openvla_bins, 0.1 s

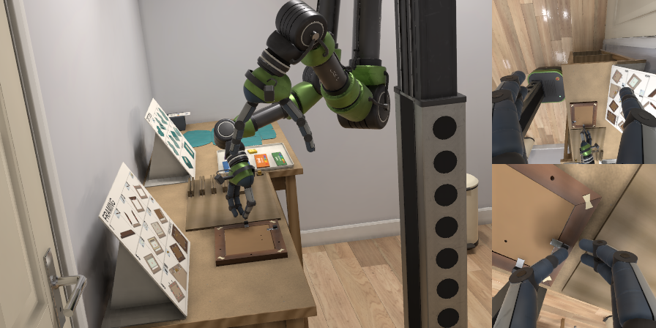R -12 142 1843, 2 97 26, -60 -20 77, 16, tips 0 -17 145, 12 15 147, -12 16 146. L 51 -36 1214, 9 96 26, -99 6 10, 126, tips 0 75 145, 12 -74 147, -12 -74 147. Base. Camera 1502, -11 -95 -28

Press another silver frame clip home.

128 129 129 128 128 126 31 128 128 128 128 128 128 128 128 128 128 128 128 128 128 128 255 128 128 128 128 128 128 128 128 128 128 128 128
